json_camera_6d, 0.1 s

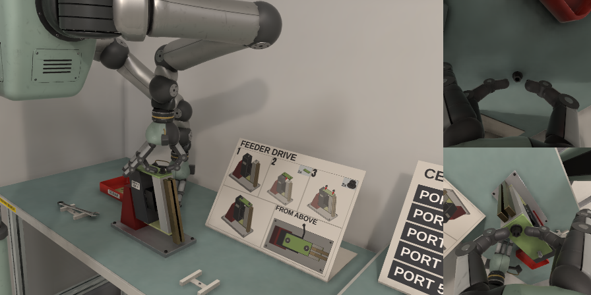R -166 69 1123, -6 96 28, -96 2 -28, 22, tips 0 -21 129, 23 99 132, 0 19 131, -23 98 133. L -150 182 1401, -6 96 26, 16 -24 96, 24, tips 0 22 129, 23 -102 129, 0 -20 131, -23 -102 129. Base. Camera 598, 6 -96 -28
{"right": {"position": [-0.166, 0.069, 1.123], "rotation": [0.274, 0.280, -0.920, -0.960, 0.021, -0.279], "gripper": 0.022, "thumb": [0.000, -0.021, 0.129], "index": [0.023, 0.099, 0.132], "middle": [0.000, 0.019, 0.131], "ring": [-0.023, 0.098, 0.133]}, "left": {"position": [-0.150, 0.182, 1.401], "rotation": [-0.985, -0.097, 0.140, 0.160, -0.245, 0.956], "gripper": 0.024, "thumb": [0.000, 0.022, 0.129], "index": [0.023, -0.102, 0.129], "middle": [0.000, -0.020, 0.131], "ring": [-0.023, -0.102, 0.129]}, "base": [0.000, 0.000, 0.000]}

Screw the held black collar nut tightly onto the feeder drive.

{"right": {"position": [-0.165, 0.070, 1.123], "rotation": [0.475, 0.271, -0.837, -0.878, 0.089, -0.470], "gripper": 0.023, "thumb": [0.000, -0.021, 0.129], "index": [0.023, 0.103, 0.128], "middle": [0.000, 0.019, 0.131], "ring": [-0.023, 0.101, 0.130]}, "left": {"position": [-0.150, 0.182, 1.401], "rotation": [-0.985, -0.097, 0.140, 0.160, -0.244, 0.956], "gripper": 0.024, "thumb": [0.000, 0.021, 0.129], "index": [0.023, -0.102, 0.130], "middle": [0.000, -0.020, 0.131], "ring": [-0.023, -0.102, 0.129]}, "base": [0.000, 0.000, 0.000]}
